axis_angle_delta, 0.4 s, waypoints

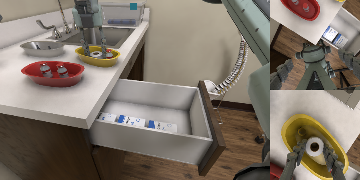R 654 -201 896, 16 -7 -98, -44 -90 0, 46. L 402 -69 1069, 0 0 -100, 0 -100 0, 116. Camera 141 -47 1104, 67 -44 -60, -55 -84 0

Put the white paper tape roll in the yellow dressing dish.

right position: 0.0 0.0 0.0; rotation: 0.67 -0.74 -0.08 0.1; gripper: 6.1
left position: 0.0 0.0 0.0
